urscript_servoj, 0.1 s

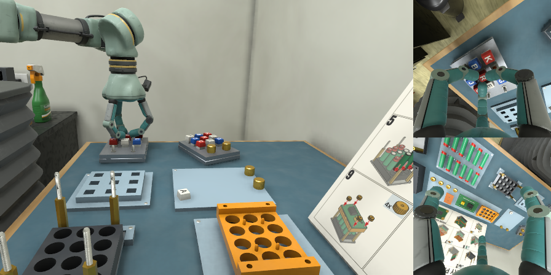R joints 120 53 -89 105 -119 140 92, 419 -292 1076, 0 0 -100, 0 100 0, 142, tips 0 -82 147, 71 41 147, -71 41 147. L joints 87 52 -90 133 -128 108 45, 364 216 836, 0 0 -100, 100 -2 0, 15, tips 0 15 132, 13 -7 132, -14 -7 132. Torso joints 265. Camera 456 -429 1025, 15 95 -28, 99 -15 4
servoj([2.0997, 0.9331, -1.5572, 1.8387, -2.0735, 2.4388, 1.6133]) # right
rq_move(0) # right
set_thumb([0.000, -0.082, 0.147]) # right
set_index([0.071, 0.041, 0.147]) # right
set_middle([-0.071, 0.041, 0.147]) # right
servoj([1.5226, 0.9096, -1.5755, 2.3222, -2.2296, 1.8913, 0.7840]) # left
rq_move(228) # left
set_thumb([0.000, 0.015, 0.132]) # left
set_index([0.013, -0.007, 0.132]) # left
set_middle([-0.014, -0.007, 0.132]) # left
set_torso([0.265])

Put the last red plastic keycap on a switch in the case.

servoj([1.5260, 0.9067, -1.5736, 2.3220, -2.2260, 1.8943, 0.7850]) # left
rq_move(229) # left
set_thumb([0.000, 0.016, 0.133]) # left
set_index([0.013, -0.008, 0.132]) # left
set_middle([-0.014, -0.008, 0.132]) # left
